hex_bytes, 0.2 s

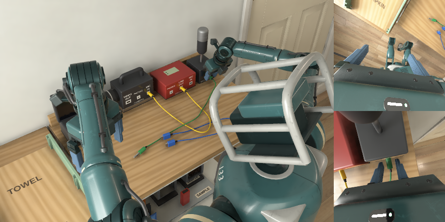R 176 951 1300, -23 90 36, 83 -1 55, 32. L -160 628 571, 0 100 0, 60 0 80, 110. Base. Camera 988, -1 66 75, 100 1 0

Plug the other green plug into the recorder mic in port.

7FF808742800800800B47800800800800800800000800800800
